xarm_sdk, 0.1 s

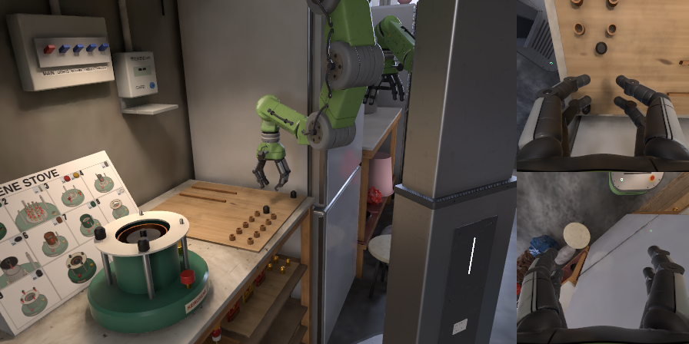R 466 -296 318, 0 0 -100, 0 100 0, 126, tips 18 -74 147, 18 74 147, -18 74 147, -18 -74 147. L 407 218 89, -1 1 -100, 77 64 0, 36, tips 19 26 146, 18 -26 147, -18 -26 147, -18 26 147. Base. Camera -659 726 542, 87 -37 -33, -41 -91 -4
right.set_servo_cartesian([466.0, -295.6, 318.0, -179.9, -0.1, -180.0])
right.set_gripper_position(850)
right.move_thumb(18.4, -73.8, 146.7)
right.move_index(18.4, 73.6, 146.7)
right.move_middle(-18.4, 73.6, 146.7)
right.move_ring(-18.4, -73.7, 146.7)
left.set_servo_cartesian([407.1, 218.4, 89.3, 179.8, -0.8, 130.0])
left.set_gripper_position(244)
left.move_thumb(18.6, 26.0, 146.4)
left.move_index(18.4, -26.1, 146.7)
left.move_middle(-18.4, -26.0, 146.8)
left.move_ring(-18.4, 26.2, 146.6)
base.move(0.0, 0.0, 0.0)

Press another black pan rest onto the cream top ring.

right.set_servo_cartesian([466.1, -295.6, 317.9, -179.9, -0.1, -180.0])
left.set_servo_cartesian([417.1, 170.2, 72.1, 179.9, -0.1, 130.0])
left.set_gripper_position(241)
left.move_thumb(18.6, 25.6, 146.8)
left.move_index(18.4, -25.4, 146.6)
left.move_middle(-18.4, -26.3, 146.3)
left.move_ring(-18.4, 26.2, 146.5)
base.move(-0.1, 0.0, 0.0)
